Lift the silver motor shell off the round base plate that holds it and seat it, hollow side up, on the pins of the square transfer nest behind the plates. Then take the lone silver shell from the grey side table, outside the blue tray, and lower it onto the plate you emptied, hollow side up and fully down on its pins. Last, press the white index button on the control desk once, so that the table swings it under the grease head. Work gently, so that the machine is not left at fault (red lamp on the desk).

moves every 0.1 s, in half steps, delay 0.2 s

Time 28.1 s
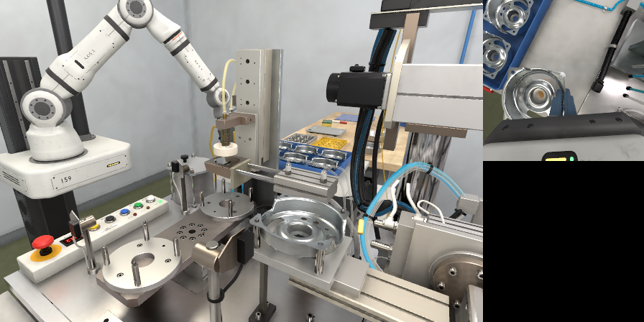C520 R497583511534594498495500400003e417460491

R407432453500502500500
R407436450
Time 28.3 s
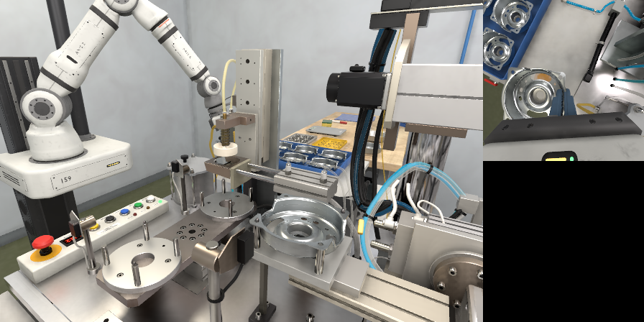C520 R488574506534594499495500400003e408452487

R409442440500504500500
R412450429500506500500
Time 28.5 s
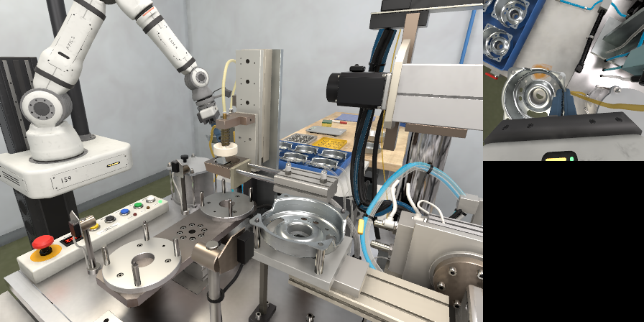C520 R479568501534594498495500400003e397445483

R419460417500508503500
R425468405500510503500
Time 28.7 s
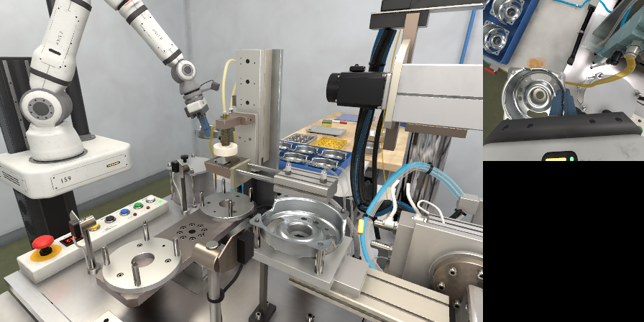C520 R469562494535594498493500400003e387440479

R434476397500514500500
R440484392500516500500
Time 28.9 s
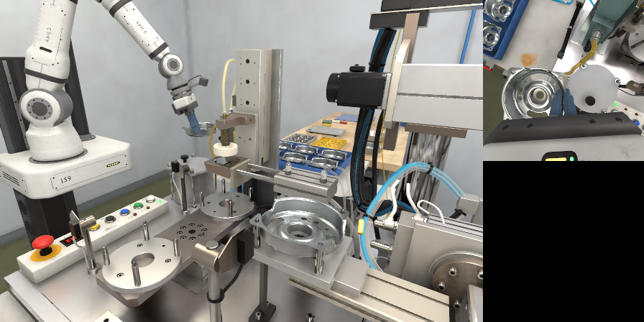C520 R461559484534594497490500401003e378437474

R444488388499516501500
R450492385499514501500
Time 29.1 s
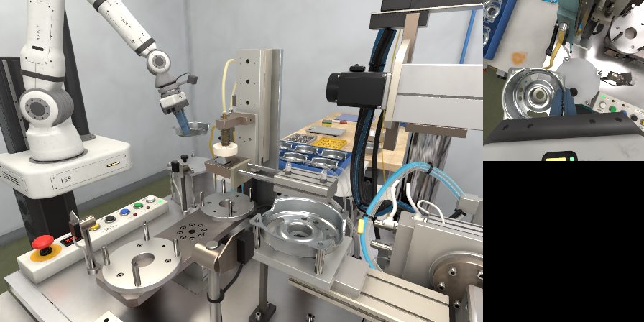C520 R455557473534594495484500401003e371435471

R459494383500514500500
R465496380500514500500
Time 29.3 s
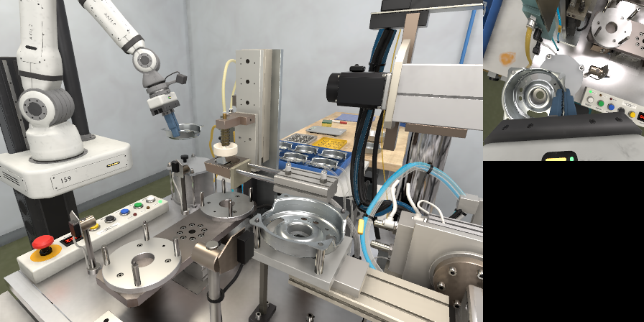C520 R450556461533594493479500402003e366434469

R473500377500512500500
R482504375499510501500
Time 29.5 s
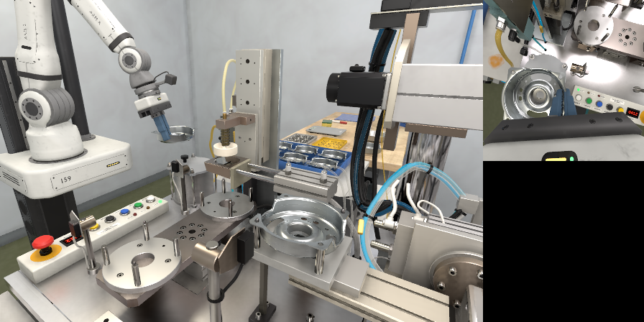C520 R446556448533594492475501403003e364434467

R492508374499508501500
R499510375499508499500
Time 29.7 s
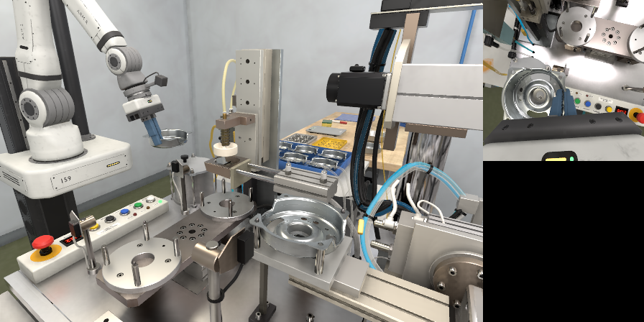C520 R444556435532594491471501404003e365434464

R504514376499506499500
R507514376499506501500
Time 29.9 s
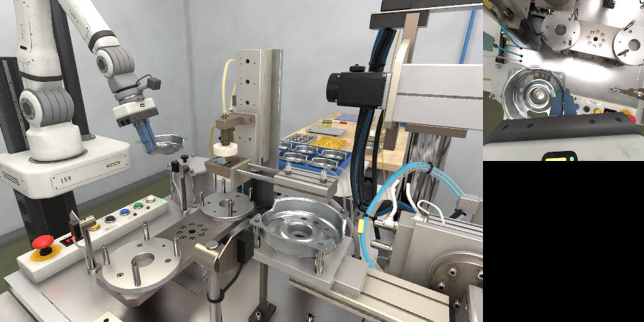C520 R443557422532594490469501405003e369435460

R510516373499506501500
R510516373
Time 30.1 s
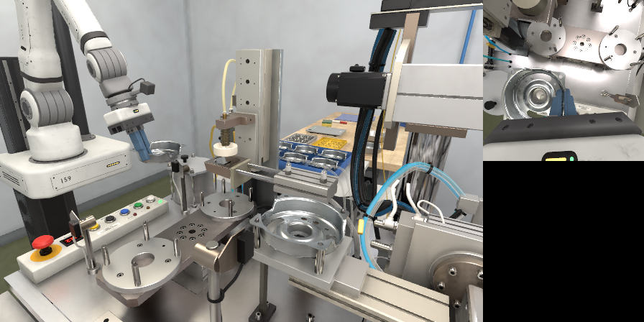C520 R444559409532594489467500406003e374437454

R509516374500504500500
R509514374500506500500
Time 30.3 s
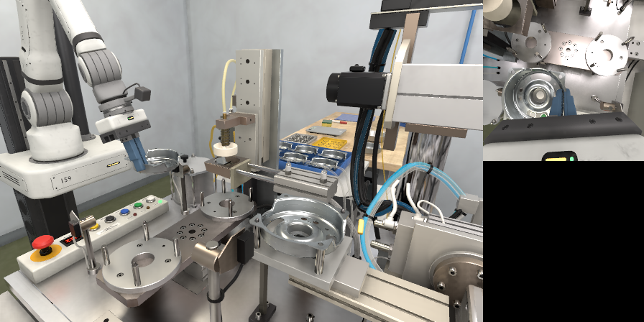C520 R445560396531594488466500406003e378439446

R510514376499506499500
R510516376499506499500
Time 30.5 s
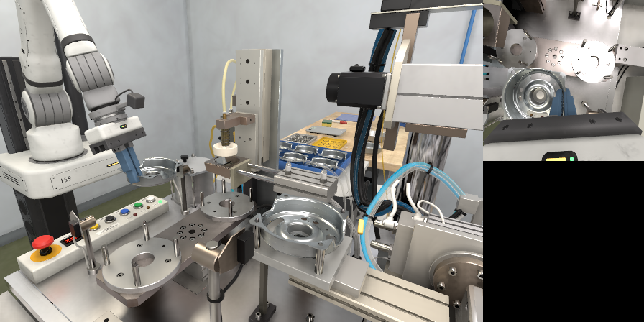C520 R446562383531594488464500407003e382443438

R510518379
R511522386500504500500
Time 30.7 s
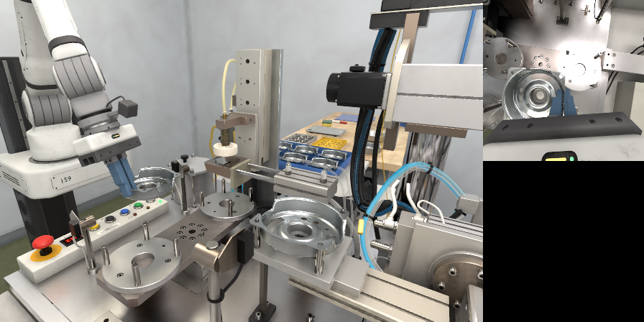C520 R447563370531594487462500407003e384447431

R512526407
R511528430
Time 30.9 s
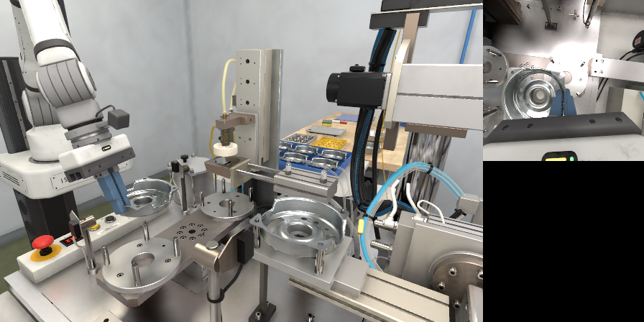C520 R448566357531594487461500408003e387452423

R507524455
R505518473
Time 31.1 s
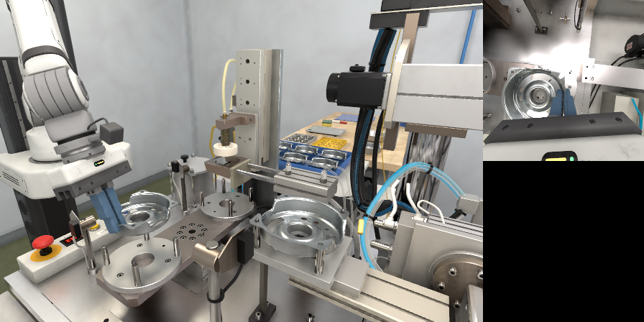C520 R450569349530594487461500408003e389456417

R503510489
R502504496
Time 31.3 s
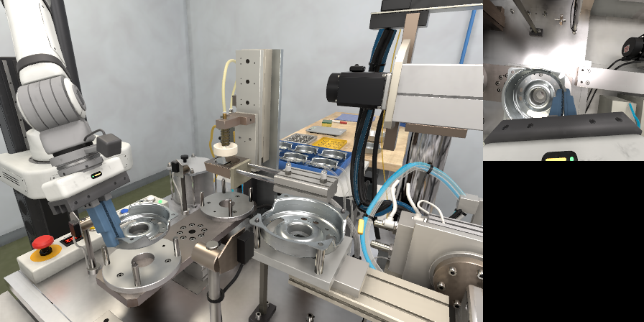C520 R450571346531594487461500408003e390459414

R500502500
hold
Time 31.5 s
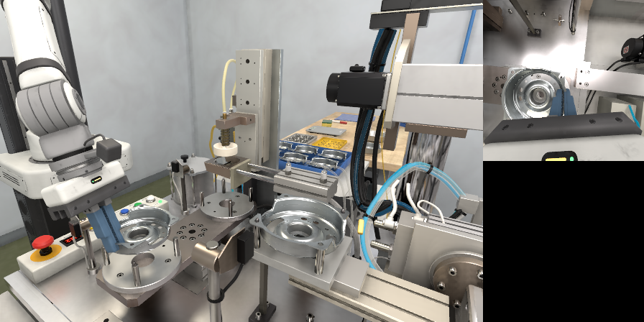C520 R450572346531594486461499408003e391459414

hold
hold
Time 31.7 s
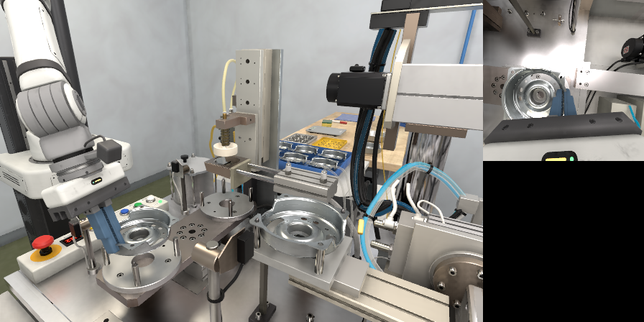C520 R450572346531594486461499408003e391460414

hold
R499500501501502499500
R500500500504502499500
R500502500
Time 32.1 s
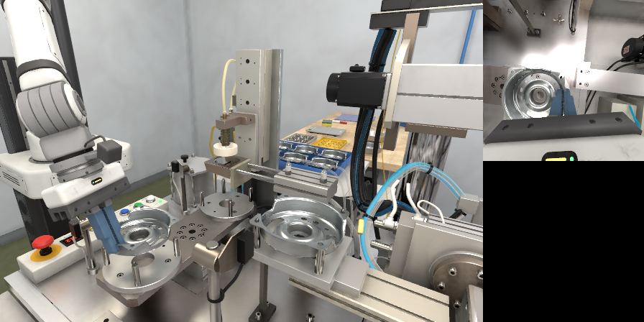C520 R450572346531594486460500408003e391460414

R500506500
R500510500
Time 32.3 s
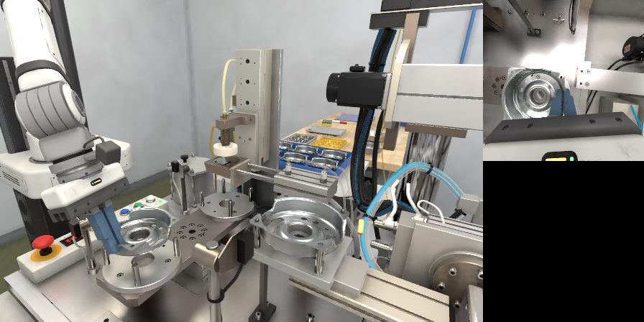C520 R451572346531594488460501408003e391460413

R500510500
R499510501
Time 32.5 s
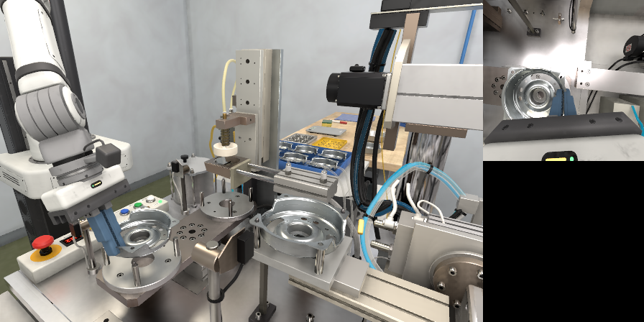C520 R451574346531594488460501408003e391461413

R499510501
R500510503
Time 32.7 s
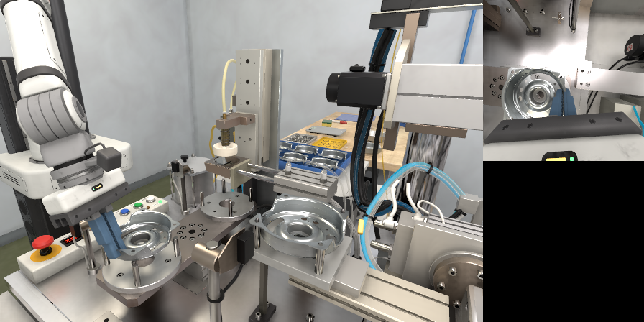C520 R451575346531594488460501408003e391461412

R500510500
R500510500
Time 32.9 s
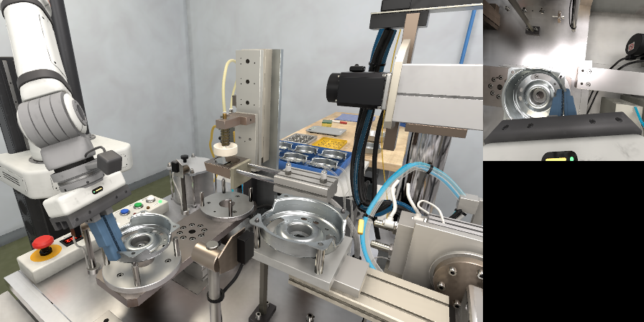C520 R451576346531594488460501408003e392462412

R500510500
R499508501
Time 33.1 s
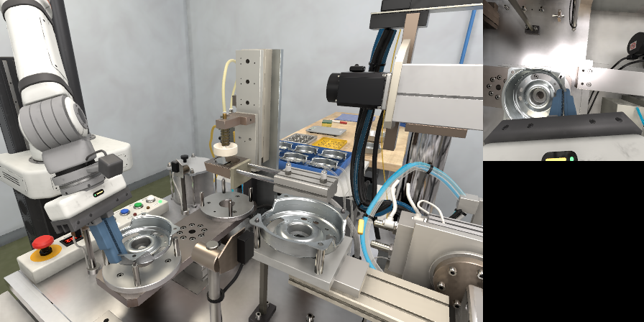C520 R451577346531594488460501408003e392462411

R499508501
R499510501
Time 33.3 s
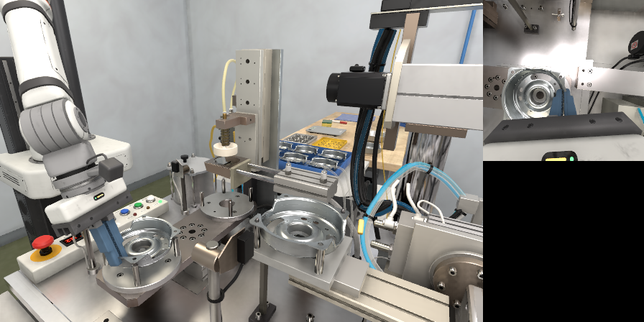C520 R451579346531594488460501408003e392463411

R499512501
R500510500
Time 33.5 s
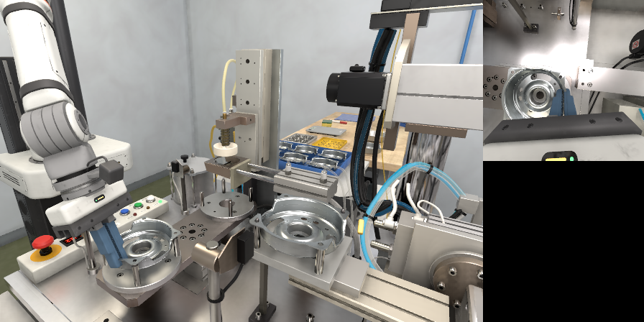C520 R451580346531594488460501408003e393463410

R500506500
hold
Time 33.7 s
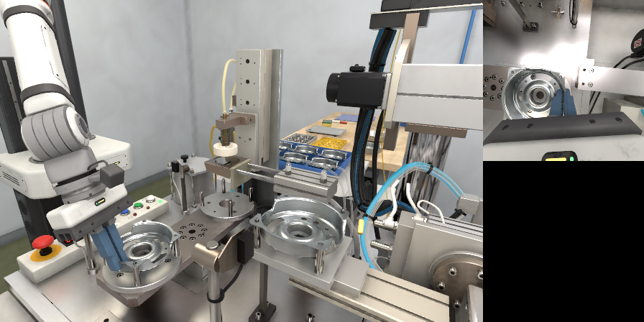C520 R451581346531594488460501408003e393464410

hold
R500498500
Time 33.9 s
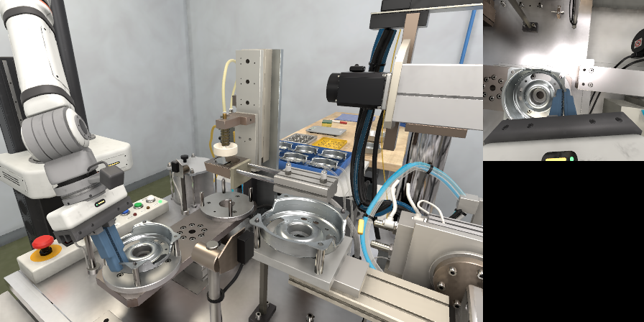C520 R451581346531594487460501408003e393464410

hold
hold
hold
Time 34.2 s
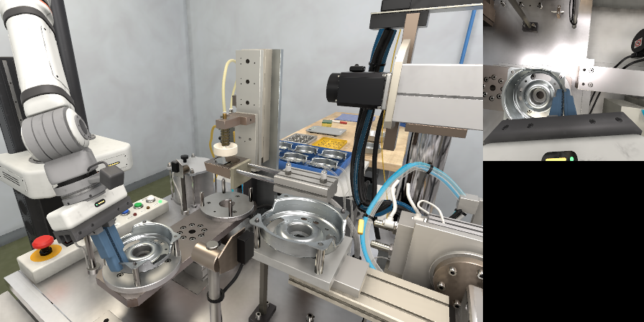C520 R451581346531594488460501408003e393464410

R500500500500500500521
hold
hold
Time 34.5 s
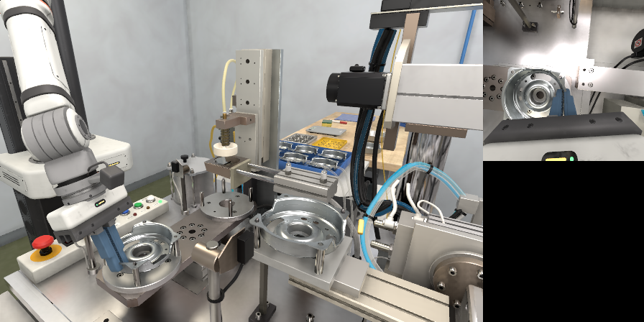C520 R451581346531594487460501408005e393464410

hold
hold
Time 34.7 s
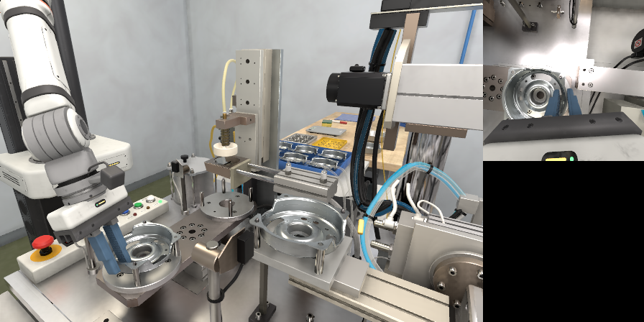C520 R451581346531594488460501408023e393464410

R499488501
R498470504
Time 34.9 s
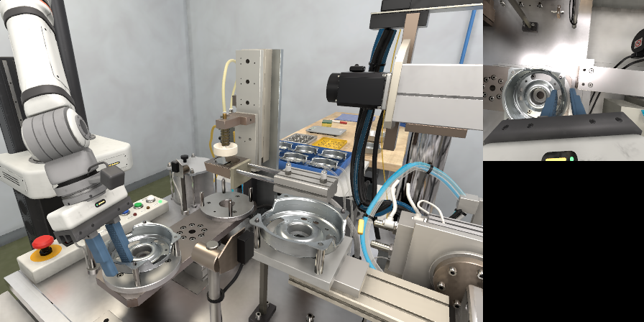C520 R451581346531594488460501408024e393464410

R496446520
R493428542503498500500
